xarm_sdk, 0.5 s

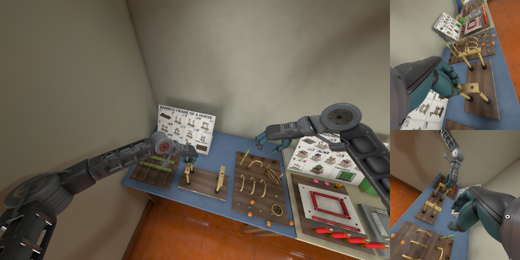R 536 -253 419, 0 -1 -100, 24 97 -1, 36, tips 15 21 124, 24 73 126, 7 72 126, -10 40 66. L 548 67 227, 1 -1 -100, -34 94 -1, 11, tips 14 -33 125, 24 -57 126, 6 -60 125, -10 -42 58. Base. Camera 237 7 856, 64 6 -76, 9 -100 0
right.set_servo_cartesian([536.0, -252.7, 418.7, -179.5, 0.1, 165.8])
right.set_gripper_position(318)
right.move_thumb(14.8, 21.5, 124.3)
right.move_index(24.1, 72.5, 126.0)
right.move_middle(6.5, 72.4, 125.6)
right.move_ring(-10.0, 40.0, 65.6)
left.set_servo_cartesian([548.5, 66.7, 227.3, -179.2, 0.0, -160.3])
left.set_gripper_position(96)
left.move_thumb(14.4, -33.0, 124.5)
left.move_index(24.1, -57.5, 125.6)
left.move_middle(5.8, -60.4, 124.8)
left.move_ring(-9.8, -42.4, 58.3)
base.move(0.0, 0.0, 0.0)

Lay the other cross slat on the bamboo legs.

right.set_servo_cartesian([536.2, -252.5, 418.8, -179.6, 0.1, 165.8])
right.set_gripper_position(317)
right.move_thumb(14.9, 21.4, 124.3)
right.move_index(24.0, 72.6, 126.0)
right.move_ring(-10.1, 40.0, 65.7)
left.set_servo_cartesian([548.9, 66.8, 222.5, -179.1, 0.1, -160.4])
left.set_gripper_position(0)
left.move_thumb(14.8, -38.8, 122.4)
left.move_index(23.7, -54.6, 124.4)
left.move_middle(5.8, -58.5, 123.7)
left.move_ring(-9.8, -42.4, 58.2)
